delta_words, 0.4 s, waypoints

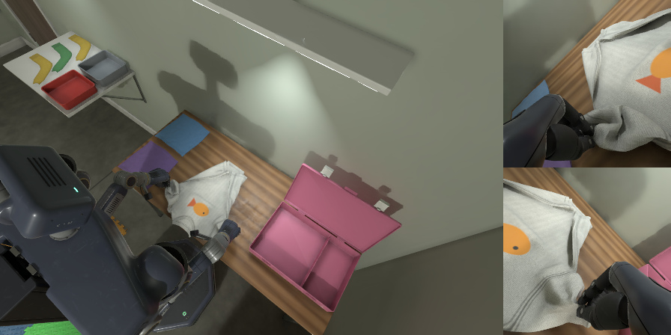R -48 1105 287, 1 100 2, 41 -3 91, 0, tips 15 40 125, 20 54 126, 4 50 127, -13 47 122, -28 49 109. L -356 1113 513, 2 100 2, -74 3 -67, 0, tips 12 -44 124, 22 -52 126, 2 -49 125, -13 -47 122, -28 -49 109. Base. Camera 1161, 5 87 49, 100 -6 0

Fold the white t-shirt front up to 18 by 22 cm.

R right 18 down 13 near 13 cw 2t504537480i499477490m501487493r500501500l500501500 L left 23 down 6 away 17 ccw 2t507466481i497523489m503509495r500499500l500500500 B500500500
